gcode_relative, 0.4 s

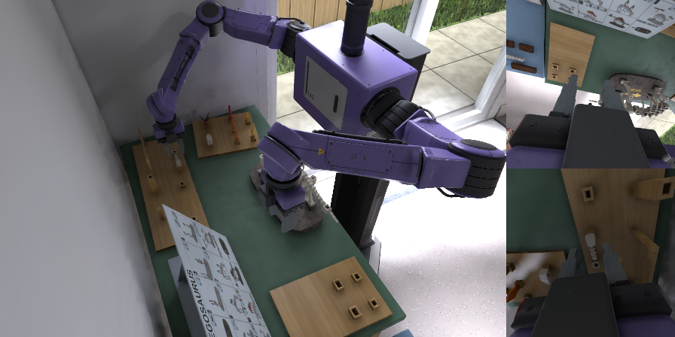R 549 -258 897, 0 0 -100, 99 -12 0, 38. L 459 319 1151, 0 0 -100, 0 -100 0, 40. Base. Camera 707 721 1822, -29 -61 -74, -89 46 -4

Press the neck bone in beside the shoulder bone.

T1 G91 G1 X0.3 Y-0.8 Z-11.9
